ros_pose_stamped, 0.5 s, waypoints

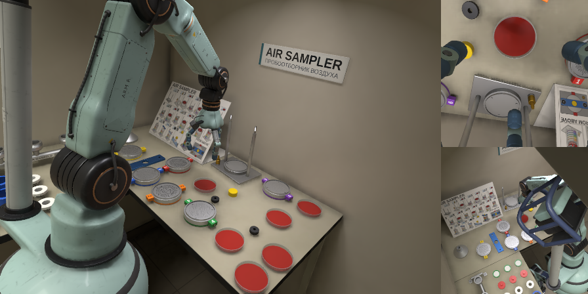R 395 13 170, 0 0 -100, 47 88 0, 102, tips 0 -59 147, 51 29 146, -51 30 147. Base. Camera -297 -462 586, 77 47 -43, 56 -82 10
pose: {position: {x: 0.3953, y: 0.0130, z: 0.1697}, orientation: {x: 0.240, y: 0.971, z: 0.002, w: 0.001}}
gripper: {position: 0.1021}
thumb: {thumb_x: 0.0000, thumb_y: -0.0589, thumb_z: 0.1468}
index: {index_x: 0.0509, index_y: 0.0295, index_z: 0.1464}
middle: {middle_x: -0.0514, middle_y: 0.0299, middle_z: 0.1465}
base: {forward: 0.0000, left: 0.0000, turn_left: 0.000}

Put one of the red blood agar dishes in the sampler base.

pose: {position: {x: 0.3992, y: 0.0138, z: 0.0477}, orientation: {x: 0.240, y: 0.971, z: 0.003, w: 0.002}}
gripper: {position: 0.1026}
thumb: {thumb_x: 0.0000, thumb_y: -0.0586, thumb_z: 0.1463}
index: {index_x: 0.0511, index_y: 0.0297, index_z: 0.1464}
middle: {middle_x: -0.0520, middle_y: 0.0296, middle_z: 0.1470}
base: {forward: -0.0001, left: -0.0001, turn_left: 0.000}
